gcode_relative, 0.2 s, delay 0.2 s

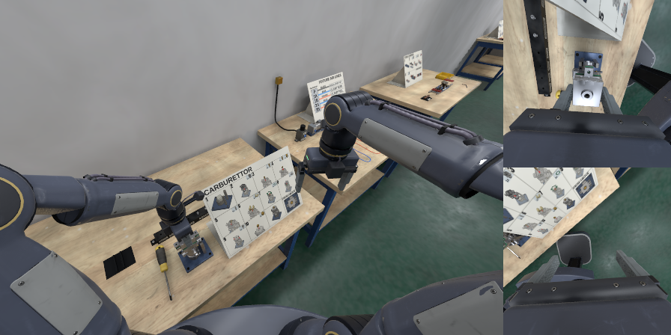R 391 -214 369, 0 0 -100, 0 -100 0, 110. L 379 198 159, 0 0 -100, -83 -56 0, 51. Base. Camera 55 -5 771, 72 -4 -69, -6 -100 0

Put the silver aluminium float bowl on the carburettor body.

T2 G91 G1 X-0.9 Y-0.1 Z-3.2 A0.0 B0.0 C0.0 S40.7
